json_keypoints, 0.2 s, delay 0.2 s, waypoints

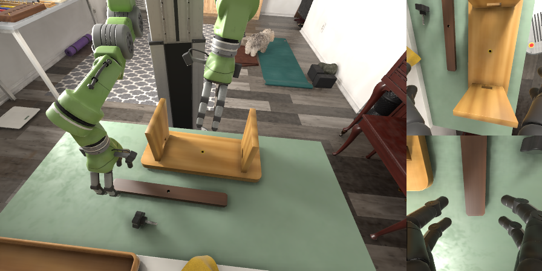R 554 -267 64, 0 2 -100, 94 -34 -1, 76, tips 19 -45 147, 18 47 147, -18 47 147, -18 -46 147. L 499 19 237, 15 -18 -97, -92 33 -20, 126, tips 18 93 134, 18 -93 134, -18 -93 134, -18 93 134. Base. Camera 881 -97 572, -65 17 -74, 21 98 4
{"right": {"points": [553.4, -269.7, 183.8, 508.4, -250.5, 64.1, 599.1, -283.1, 63.6], "thumb": [18.6, -45.1, 147.1], "index": [18.4, 47.3, 146.7], "middle": [-18.4, 47.0, 146.9], "ring": [-18.4, -45.5, 146.8]}, "left": {"points": [481.4, 40.6, 353.8, 432.2, 43.3, 222.2, 566.8, -5.1, 252.1], "thumb": [18.1, 93.4, 133.9], "index": [18.4, -92.8, 134.2], "middle": [-18.4, -93.3, 133.9], "ring": [-18.4, 92.9, 134.1]}, "base": [0.0, 0.0, 0.000]}

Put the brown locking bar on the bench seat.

{"right": {"points": [553.8, -268.6, 170.1, 514.4, -253.3, 50.3, 593.1, -281.6, 50.0], "thumb": [18.6, -39.1, 147.1], "index": [18.4, 39.1, 146.7], "middle": [-18.4, 40.1, 146.9], "ring": [-18.4, -39.0, 146.8]}, "left": {"points": [481.3, 40.7, 353.9, 431.8, 43.0, 222.5, 566.5, -5.4, 252.1], "thumb": [18.0, 93.3, 133.9], "middle": [-18.4, -94.0, 133.7], "ring": [-18.4, 93.0, 134.0]}, "base": [0.2, -0.8, 0.001]}
